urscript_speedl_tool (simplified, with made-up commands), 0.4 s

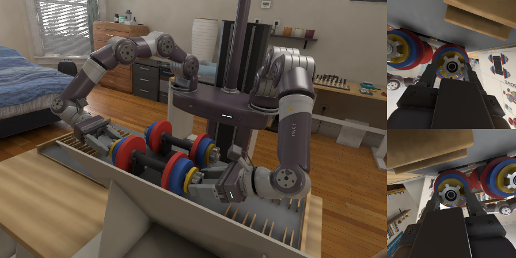R -215 373 622, 83 34 -43, 48 -5 88, 58. L 52 374 480, -77 44 46, -47 10 -88, 60. Base. Camera 455, 4 43 90, 100 -9 0

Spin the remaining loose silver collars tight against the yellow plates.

right: speedl(in_tool([-0.018, -0.031, -0.005, 0.04, 0.00, -0.12]), a=5)
right: rq_move(100)
left: speedl(in_tool([0.014, 0.033, 0.009, 0.03, 0.01, -0.06]), a=5)
left: rq_move(97)
set_base([-0.001, 0.000, -0.001])
